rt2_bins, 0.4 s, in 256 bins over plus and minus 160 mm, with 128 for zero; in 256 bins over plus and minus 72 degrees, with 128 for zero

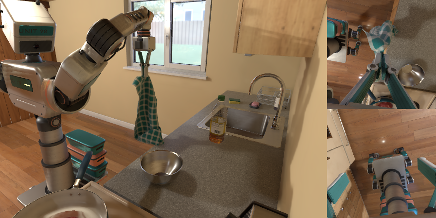R 419 17 1143, 0 0 -100, 0 -100 0, 144. L -247 484 1304, 0 0 -100, 0 100 0, 2. Camera 565 1110 1499, -79 -50 -35, -54 84 1

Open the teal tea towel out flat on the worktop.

0 128 128 128 128 128 128 0 128 128 128 128 128 128 253
